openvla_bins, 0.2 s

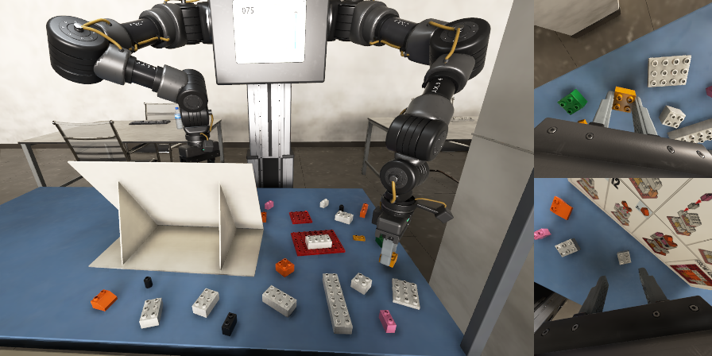R -198 10 779, 3 92 39, -70 29 -65, 52. L 289 183 592, 3 93 38, -65 30 -70, 30. Base. Camera 436, -2 -92 -38

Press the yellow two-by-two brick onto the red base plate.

128 128 128 128 128 128 121 116 109 129 129 139 133 0 128 128 128
